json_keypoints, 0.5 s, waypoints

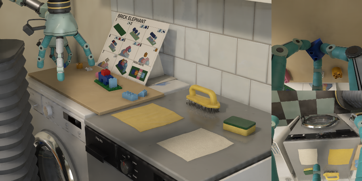R 399 -376 319, 0 0 -100, 0 100 0, 142, tips 0 -82 147, 71 41 147, -71 41 147. L 270 522 68, 7 -5 -100, -83 55 -8, 25, tips 0 16 143, 21 -9 145, -20 -9 145. Base. Camera 554 -1562 664, 3 94 -34, 100 -4 -3
{"right": {"points": [399.4, -375.9, 438.6, 399.3, -456.8, 318.6, 399.5, -294.7, 318.7], "thumb": [0.0, -81.8, 146.7], "index": [70.7, 40.7, 146.7], "middle": [-70.7, 40.7, 146.7]}, "left": {"points": [261.2, 527.9, 187.4, 250.9, 534.7, 65.9, 288.3, 510.2, 69.7], "thumb": [0.0, 16.5, 143.1], "index": [21.1, -9.2, 145.1], "middle": [-20.0, -9.1, 145.2]}, "base": [0.0, 0.0, 0.000]}

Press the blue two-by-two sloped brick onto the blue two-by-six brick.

{"right": {"points": [400.6, -376.0, 438.2, 400.4, -456.9, 318.1, 400.5, -294.8, 318.4]}, "left": {"points": [442.0, 403.3, 228.1, 430.5, 420.1, 108.9, 445.7, 394.4, 107.6], "thumb": [0.0, 5.5, 138.1], "index": [-11.0, -0.3, 127.1], "middle": [11.0, 0.0, 127.2]}, "base": [-0.1, -0.1, 0.000]}
